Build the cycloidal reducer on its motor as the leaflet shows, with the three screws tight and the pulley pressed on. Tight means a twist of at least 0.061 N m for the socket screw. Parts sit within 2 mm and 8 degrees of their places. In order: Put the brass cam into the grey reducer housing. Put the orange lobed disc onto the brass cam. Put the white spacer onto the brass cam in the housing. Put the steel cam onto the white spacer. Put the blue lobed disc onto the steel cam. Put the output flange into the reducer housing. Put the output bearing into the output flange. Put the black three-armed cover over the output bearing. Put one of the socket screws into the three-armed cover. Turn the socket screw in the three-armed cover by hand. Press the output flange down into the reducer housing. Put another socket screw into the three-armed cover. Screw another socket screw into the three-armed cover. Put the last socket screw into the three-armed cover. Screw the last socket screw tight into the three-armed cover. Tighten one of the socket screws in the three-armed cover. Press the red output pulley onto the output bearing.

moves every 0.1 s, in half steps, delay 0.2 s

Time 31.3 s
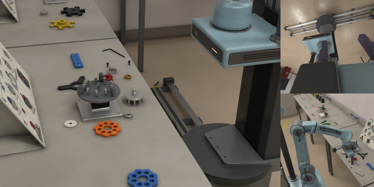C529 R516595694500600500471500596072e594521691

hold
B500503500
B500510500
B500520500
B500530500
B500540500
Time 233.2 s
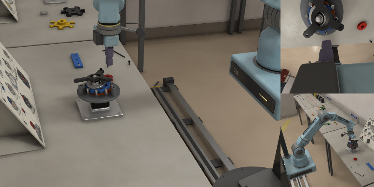C529 R482649558500600500465500594000e548555580

R499506490500532500500
R499506488500532498500
R501508490500530498500
R500510494500518500500
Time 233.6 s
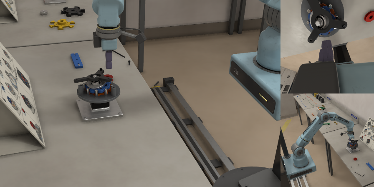C529 R482651555500600500489500599000e548557576

R498514498
R498514500
R498512500
R500506502
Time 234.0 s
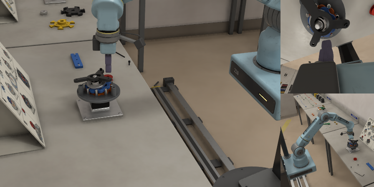C529 R482653555500600500497500600000e548558575

hold
R500500500
hold
hold
hold
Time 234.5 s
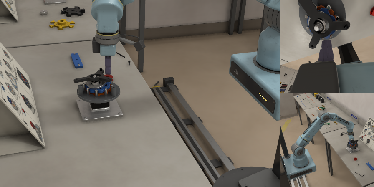C529 R481654555500600500497500600000e547558575

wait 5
R500502500
R500508500
R502512500
R502512500
R500510500
R500510500
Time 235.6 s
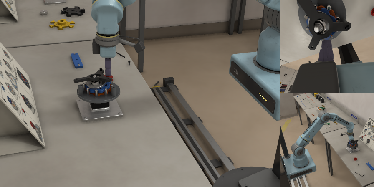C529 R482656555500600500497500600000e546559574

R500506500
R500502500
hold
hold
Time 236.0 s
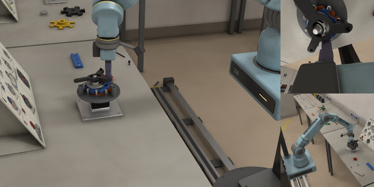C529 R482657555500600500497500600000e546560574

hold
R500502498
R500504498
R500504500
R500504502
hold
R500502500
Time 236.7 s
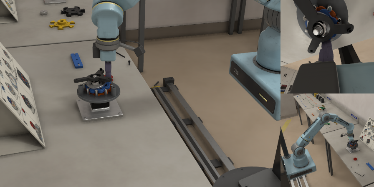C529 R482658555500600500497500600000e545560574

R500502500
hold
R500504500
hold
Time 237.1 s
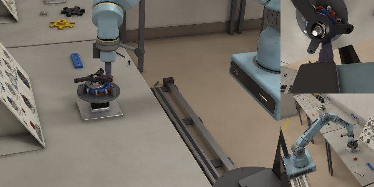C529 R482659555500600500497500600000e545560574

R500506502
hold
R500506502
R500500500
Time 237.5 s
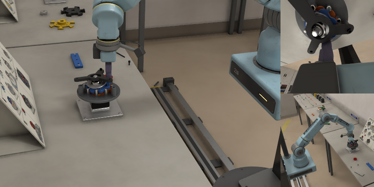C529 R482659555500600500497500600000e545561574

R498500500
hold
hold
hold
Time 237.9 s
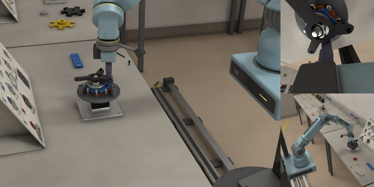C529 R482659555500600500497500600000e545561574

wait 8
R500500500
hold
R502500500
hold
R502500500
hold
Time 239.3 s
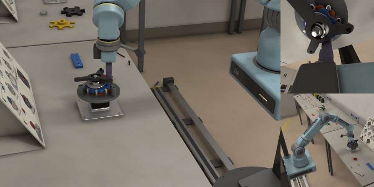C529 R482659555500600500497500600000e545560574

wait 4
R500502502
hold
R500504500
hold
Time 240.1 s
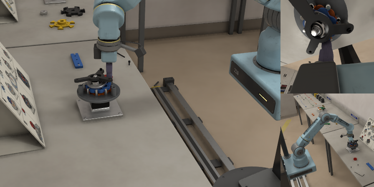C529 R482659555500600500497500600000e546560574

R500502500
R502502500
R502504500
hold
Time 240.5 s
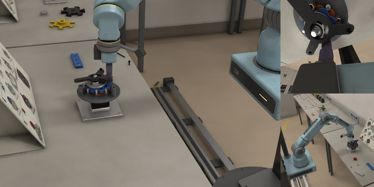C529 R482660555500600500497500600000e545560574

R500504500
hold
R500504500
hold
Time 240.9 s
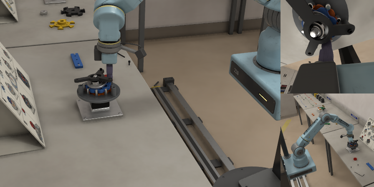C529 R482661555500600500497500600000e545561574

R500502502
R500502502
R500504500
hold
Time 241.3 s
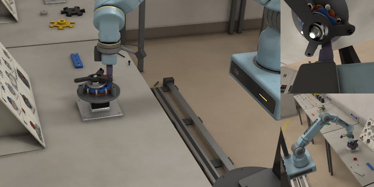C529 R482661555500600500497500600000e545561574

hold
hold
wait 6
R502494500
R502486500
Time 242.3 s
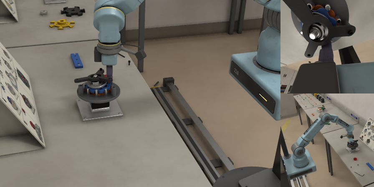C529 R482662555500600500497500600000e545561574

R504482500
R502482500
R502476500500496500500
R502470500500492500500
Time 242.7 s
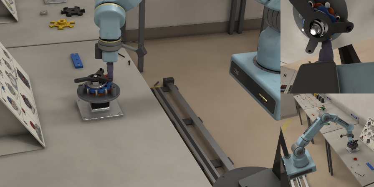C529 R483658555500600500497500600000e546559574

R502466500500488500500
R500468500500486500518
R496480494500480500500
R493492486500474500500
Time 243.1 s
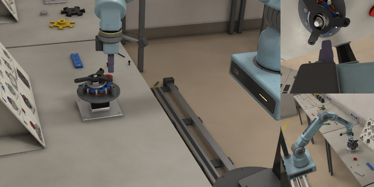C529 R483652555500600500490500599000e548556576

R491498481500470500500
R493498484500468500500
R493498484500468500500
R491498483500468500500
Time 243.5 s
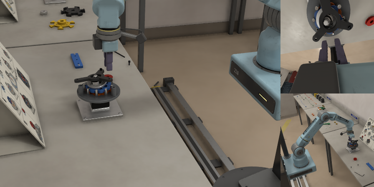C529 R482650552500600500470500595018e548557576

R489498483500468500500
R491496483500470500500
R491498483500470500500
R493500482500468500500
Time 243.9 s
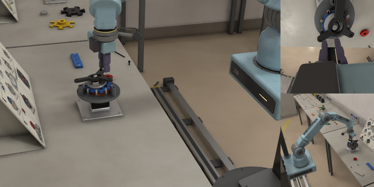C529 R480649549500600500447500585018e546559576

R491502483500470500500
R493504486500472500500
R493504486500472500500
R493506486500472500500
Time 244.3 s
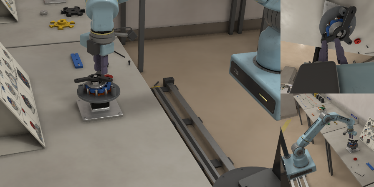C529 R478649545500600500429500570018e544561576

R491506485500472500500
R493506486500472500500
R493506486500472500500
R493506488500474500500
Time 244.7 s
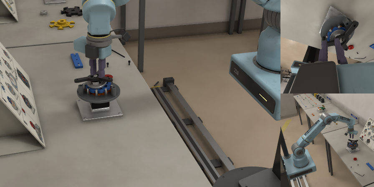C529 R476650542500600500416500553018e542564576

R494512494498484500500
R498516500
R500518502
R500518500
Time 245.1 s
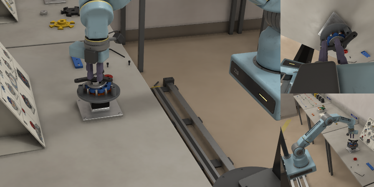C529 R475653540501600500408501540018e540567575

R500518500
R498518502
hold
hold
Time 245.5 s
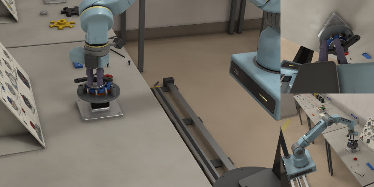C529 R475657540501600500408501540018e539569575

R500500500
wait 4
R502500498
hold
hold
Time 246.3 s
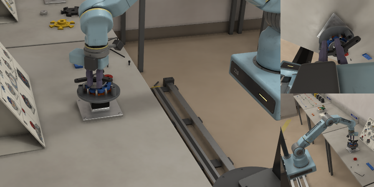C529 R475658540501600500408501540018e538569575

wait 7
R500504500
R498508502
R498512502
R498512502
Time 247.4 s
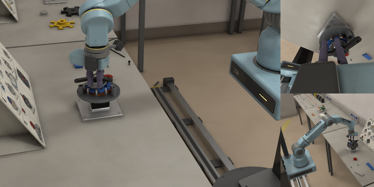C529 R475658540500600500408501540018e538569575

R500510500
R500508500
R502508500
R502508500
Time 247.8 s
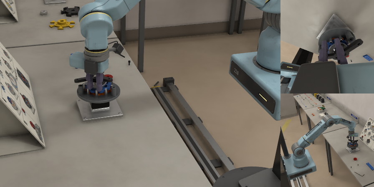C529 R475661540500600500408501540018e537571575

R500506500
hold
hold
hold
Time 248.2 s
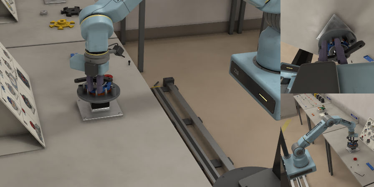C529 R475662540501600500408501540018e537571575

R502500502
R502500504
hold
R502500502
R502500502
hold
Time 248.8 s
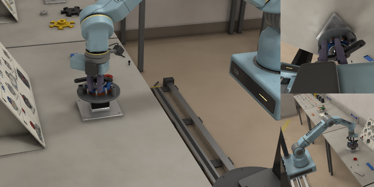C529 R475662541501600500408501540018e537571575

R500500502
hold
R502498502
R502500502
hold
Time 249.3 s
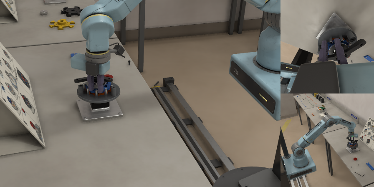C529 R475662541500600500408501540018e537571576

R502502504
hold
hold
hold
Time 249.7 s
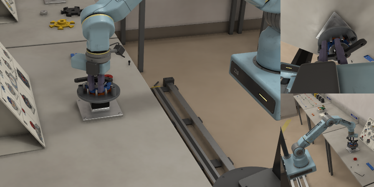C529 R476662542500600499408501540018e538570576

R502500502
hold
R502500502
hold
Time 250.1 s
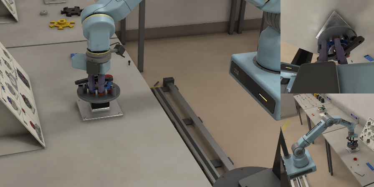C529 R476662542500600500408501540018e538570576

hold
hold
hold
hold
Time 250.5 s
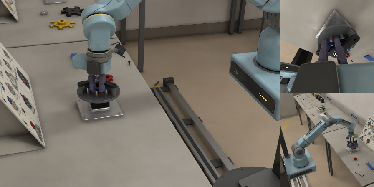C529 R476662542500600500408501540018e538570576

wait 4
R500500498
R500500496
hold
R498498498
R498492498
R500486498
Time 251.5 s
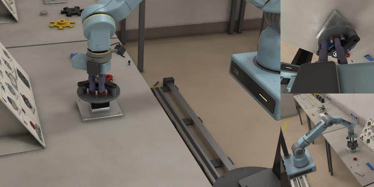C529 R476662542500600500408501540018e538570576

R500482500
R500480500
R498476500
R498472502
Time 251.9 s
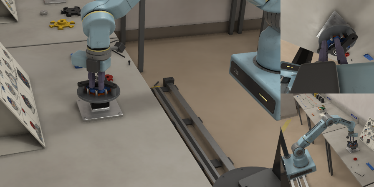C529 R476659541500600500408501540018e538569576

R500472504
R500474506
R500484504
hold
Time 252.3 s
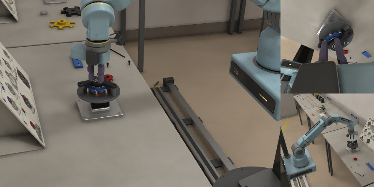C529 R476653542500600499408501540018e540565577

hold
R498498530500488500503
R496494562500476500503
R495494576500472500503
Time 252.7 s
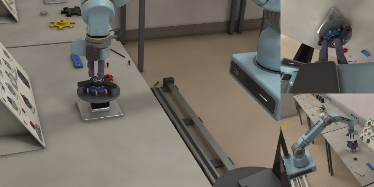C529 R476652543501600500408501539018e541564579

R497496572500472500503
R497496572500472500503
R497496574500474500494
R497506580500474500500
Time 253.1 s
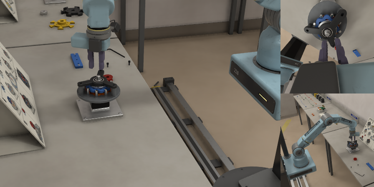C529 R475650559500600500402501519021e541561590

R501516586500472500500
R502524590500472500500
R502526590500474500500
R502526588500474500500
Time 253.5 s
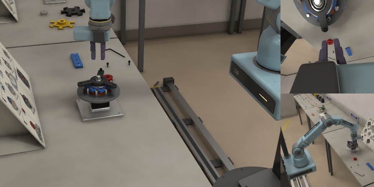C529 R475652577500600500400500498016e541559602

R502524588500474500500
R502526590500472500500
R503526586500474500500
R504528570500480500500
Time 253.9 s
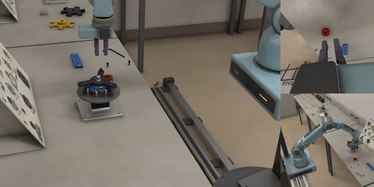C529 R475658597500600500403500477016e540560615

R507530553500486500500
R507532545500488500500
R507532549500488500500
R507532549500488500500
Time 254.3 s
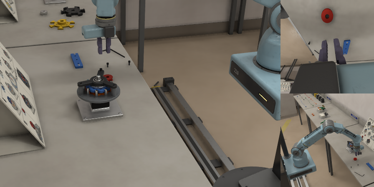C529 R477665611500600500407500463016e540563624

R505532542500488500500
R502528530
R499524520
R497524516
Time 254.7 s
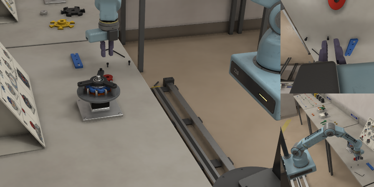C529 R478671620501600500410500456016e539566629

R497522516
R497514510
hold
hold
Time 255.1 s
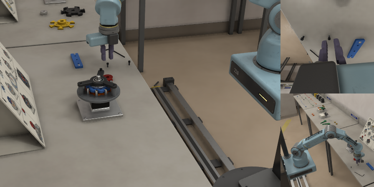C529 R478677624501600500411501455016e537570632

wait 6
R500502502
R500506502
R500510502
R500510502
